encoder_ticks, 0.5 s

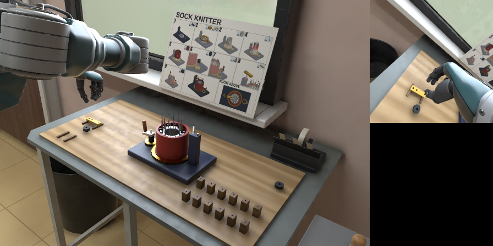R joints 72 -5 -98 76 -144 84 -82, 542 190 118, 0 0 -100, 99 -17 0, 18, tips 15 30 124, 24 63 126, 7 64 126, -10 40 66, -21 39 59. Torso joints 813. Base. Camera -298 -619 636, 79 39 -48, 46 -89 4
2865,1993,936,2912,415,3003,1119,18,15,30,124,24,63,126,7,64,126,-10,40,66,-21,39,59,813,0,0,2048

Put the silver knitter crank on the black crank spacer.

2776,1973,926,2823,335,2942,1110,34,15,22,124,24,71,126,7,71,126,-10,41,66,-22,39,59,814,0,0,2048
